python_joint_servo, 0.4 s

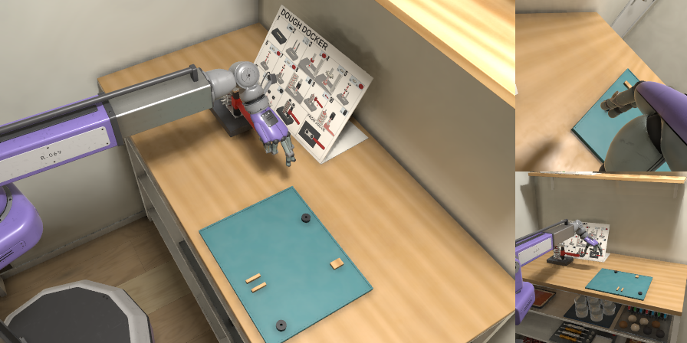R joints 18 90 216 -36 -81 79, 724 -326 125, 1 0 -100, -6 -100 0, 93, tips 14 -10 122, 24 104 119, 6 105 123, -8 31 78, -18 32 70. Torso joints 708. Base. Camera 29 -940 1172, 45 44 -78, 70 -71 0
arm.servo_j([0.311, 1.568, 0.216, -0.632, -1.408, 1.376])
arm.gripper.move(0.093)
arm.move_thumb(0.014, -0.010, 0.122)
arm.move_index(0.024, 0.104, 0.119)
arm.move_middle(0.006, 0.105, 0.123)
arm.move_ring(-0.008, 0.031, 0.078)
arm.move_little(-0.018, 0.032, 0.070)
torso.move(0.708)
base.move(0.000, 0.000, 0.000)

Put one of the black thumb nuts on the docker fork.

arm.servo_j([0.433, 1.530, 0.214, -0.605, -1.274, 1.239])
arm.move_thumb(0.015, -0.010, 0.122)
arm.move_middle(0.006, 0.104, 0.123)
arm.move_little(-0.018, 0.033, 0.070)
